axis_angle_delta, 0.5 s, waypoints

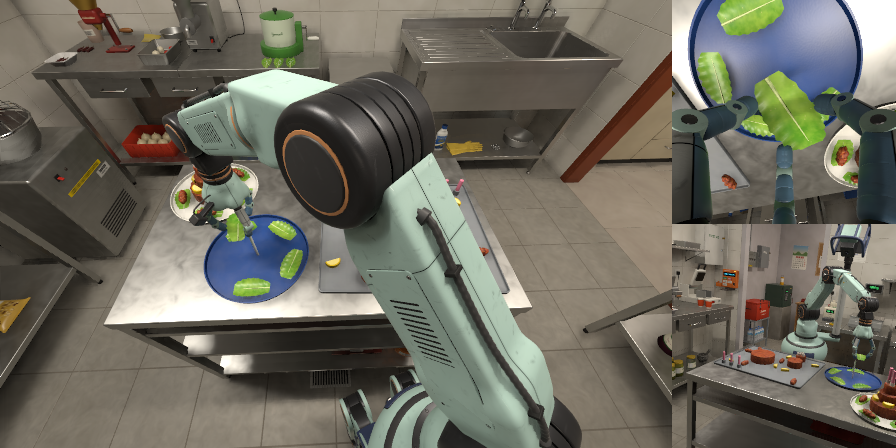R 497 271 1001, 0 0 -100, 92 39 0, 60, tips 0 -36 146, 34 20 147, -33 20 146. Base. Head -20 52. Camera 45 184 1497, 59 -21 -78, -34 -94 0

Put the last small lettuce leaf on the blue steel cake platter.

position: -0.9 8.2 -5.9; rotation: 0.04 -0.04 1.00 5.8; gripper: 4.5; thumb: 0.0 0.3 -0.1; index: -0.6 -0.3 -0.1; middle: 0.4 -0.2 -0.1
base: 0.0 0.0 0.0
